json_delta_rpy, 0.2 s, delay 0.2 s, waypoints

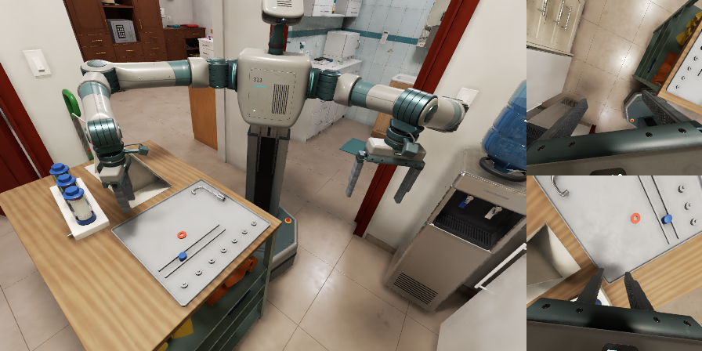R 601 -415 142, 0 -1 -100, 95 31 0, 49. L 587 345 297, 0 0 -100, 0 -100 0, 128. Base. Camera 1141 53 727, -80 -4 -60, -11 99 8

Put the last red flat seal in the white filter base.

{"right": {"position": {"x": -1.3, "y": 76.8, "z": -35.3}, "rotation": {"roll": 0.1, "pitch": -0.2, "yaw": 19.6}, "grip": 0.36}, "left": {"position": {"x": -0.1, "y": 0.1, "z": 0.5}, "rotation": {"roll": 0.0, "pitch": -0.1, "yaw": 0.0}}, "base": {"forward": 0.0, "left": -0.2, "turn_left": 0.0}}
